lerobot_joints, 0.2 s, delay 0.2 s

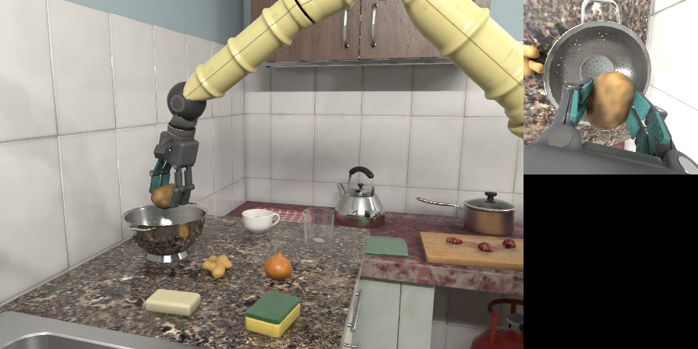R joints 139 20 -41 82 9 -38 -71, 702 -811 156, 13 -29 -95, 40 -86 32, 65. Torso joints 630. Camera 974 207 388, -45 -88 -18, -89 46 0
{"j1.pos": 139.2, "j2.pos": 19.9, "j3.pos": -40.5, "j4.pos": 81.8, "j5.pos": 8.5, "j6.pos": -38.5, "j7.pos": -71.5, "grip.pos": 58, "t1.pos": 630.2}

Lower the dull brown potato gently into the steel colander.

{"j1.pos": 136.4, "j2.pos": 19.8, "j3.pos": -40.7, "j4.pos": 78.7, "j5.pos": 9.6, "j6.pos": -38.6, "j7.pos": -68.8, "grip.pos": 50, "t1.pos": 629.9}
